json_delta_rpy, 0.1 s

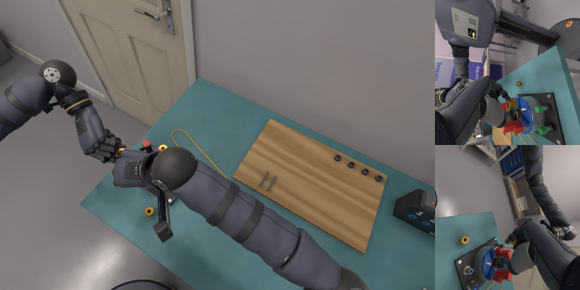R 471 -47 165, 39 10 -92, -22 98 1, 19, tips 15 23 124, 15 71 126, 6 43 74, -10 40 66, -21 39 59. L 535 50 135, 15 -56 -82, 96 27 -1, 9, tips 15 -30 124, 16 -63 125, 6 -44 63, -10 -41 57, -22 -41 51. Camera 283 -260 703, 51 10 -86, 23 -97 2

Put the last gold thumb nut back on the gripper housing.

{"right": {"position": {"x": -11.3, "y": 0.2, "z": -22.9}, "rotation": {"roll": 0.6, "pitch": -3.0, "yaw": 1.9}}, "left": {"position": {"x": 2.9, "y": -8.6, "z": -6.4}, "rotation": {"roll": -0.1, "pitch": -0.1, "yaw": -0.9}, "grip": 0.00}}
